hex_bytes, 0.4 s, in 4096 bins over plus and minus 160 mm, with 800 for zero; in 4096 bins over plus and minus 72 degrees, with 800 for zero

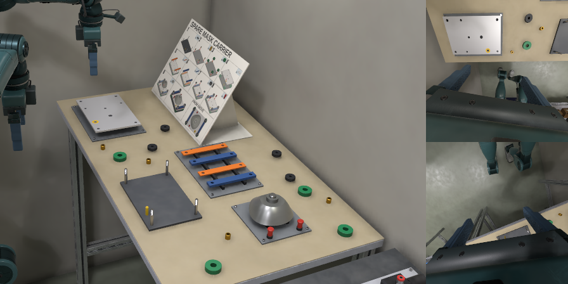R -404 736 1255, 0 100 0, -21 0 98, 110. L -308 747 1703, 0 100 0, 21 0 -98, 110. Base. Camera 1002, 3 50 86, 100 -6 0

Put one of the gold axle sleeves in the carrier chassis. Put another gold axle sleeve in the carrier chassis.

8008008008008008000008008008008008008000009DE5CD887
